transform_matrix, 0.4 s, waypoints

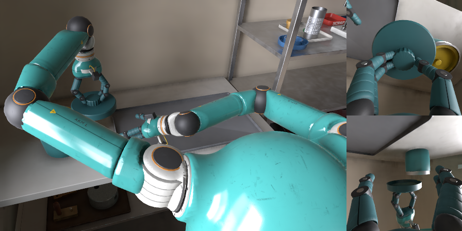R 433 286 940, 56 72 -41, -79 62 0, 126, tips 0 -75 146, 12 74 147, -12 74 147. L 521 390 1015, 0 0 -100, -33 94 0, 37, tips 0 27 145, 12 -27 146, -12 -27 146. Base. Camera -294 301 1534, 78 -18 -60, -21 -98 2
right matrix: -0.258 -0.786 0.562 0.433 -0.324 0.618 0.716 0.286 -0.910 0.003 -0.414 0.940; gripper: 0.126; thumb: 0.000 -0.075 0.146; index: 0.012 0.074 0.147; middle: -0.012 0.074 0.147
left matrix: -0.944 -0.330 0.003 0.521 -0.330 0.944 0.000 0.390 -0.003 0.000 -1.000 1.015; gripper: 0.037; thumb: 0.000 0.027 0.145; index: 0.012 -0.027 0.146; middle: -0.012 -0.027 0.146
base: 0.000 0.000 0.000

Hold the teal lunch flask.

right matrix: -0.214 -0.787 0.579 0.441 -0.271 0.617 0.739 0.317 -0.938 0.002 -0.345 0.933
left matrix: -0.923 -0.386 0.002 0.519 -0.386 0.923 0.011 0.420 -0.006 0.009 -1.000 1.016; gripper: 0.022; thumb: 0.000 -0.004 0.132; index: 0.012 -0.002 0.137; middle: -0.012 -0.002 0.137
